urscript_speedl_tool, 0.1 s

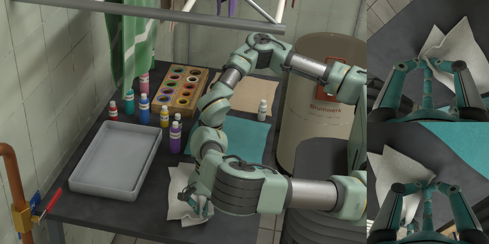R 104 1004 1179, 0 100 1, 97 0 -24, 1, tips 0 -12 144, 4 6 142, -6 2 142. L 84 1009 1012, 0 100 1, -97 0 24, 5, tips 0 14 144, 7 -5 142, -8 -4 142. Base. Camera 1027, 2 57 82, 100 -3 0

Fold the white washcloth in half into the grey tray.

speedl(in_tool([0.000, 0.000, 0.000, 0.00, 0.00, 0.00]), a=5) # right
rq_move(213) # right
set_thumb([0.000, 0.000, 0.000]) # right
set_index([0.000, 0.000, 0.000]) # right
set_middle([0.000, 0.000, 0.000]) # right
speedl(in_tool([0.006, -0.002, -0.004, 0.00, 0.00, 0.00]), a=5) # left
rq_move(221) # left
set_thumb([0.000, 0.000, 0.000]) # left
set_index([0.000, 0.000, 0.000]) # left
set_middle([0.000, 0.000, 0.000]) # left
set_base([0.000, 0.000, 0.00])
